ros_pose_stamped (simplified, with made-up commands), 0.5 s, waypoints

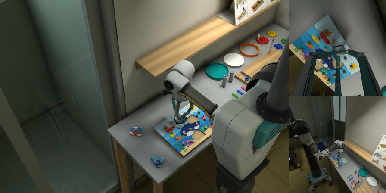R 461 -214 47, 0 0 -100, 44 -90 0, 7, tips 0 -9 199, 9 6 199, -8 6 199. Base. Camera -224 515 1262, 54 -41 -73, -64 -77 -4
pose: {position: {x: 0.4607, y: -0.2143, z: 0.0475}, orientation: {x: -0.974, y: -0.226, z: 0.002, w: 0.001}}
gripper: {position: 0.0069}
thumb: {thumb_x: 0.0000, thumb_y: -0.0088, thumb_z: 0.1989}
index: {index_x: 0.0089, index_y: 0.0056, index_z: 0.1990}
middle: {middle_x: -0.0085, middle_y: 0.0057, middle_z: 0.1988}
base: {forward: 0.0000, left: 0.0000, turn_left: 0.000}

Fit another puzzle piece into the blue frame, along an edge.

pose: {position: {x: 0.4622, y: -0.2149, z: 0.0412}, orientation: {x: -0.979, y: -0.205, z: -0.003, w: -0.001}}
gripper: {position: 0.0000}
thumb: {thumb_x: 0.0000, thumb_y: 0.0006, thumb_z: 0.1959}
index: {index_x: -0.0050, index_y: -0.0025, index_z: 0.1930}
middle: {middle_x: 0.0042, middle_y: -0.0014, middle_z: 0.1939}
base: {forward: 0.0000, left: 0.0001, turn_left: 0.000}
